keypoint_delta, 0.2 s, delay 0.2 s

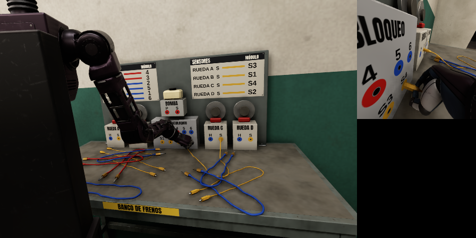R 20 396 1045, 13 83 55, 97 0 -25, 0, tips 14 29 90, 16 46 92, 5 37 53, -8 36 48, -18 35 43. Base. Camera 423, -2 22 97, 100 7 0

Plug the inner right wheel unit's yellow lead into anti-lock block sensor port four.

R500500500486500504514500497t500491501i499511500m500500509r500498508l500498507 B500500500
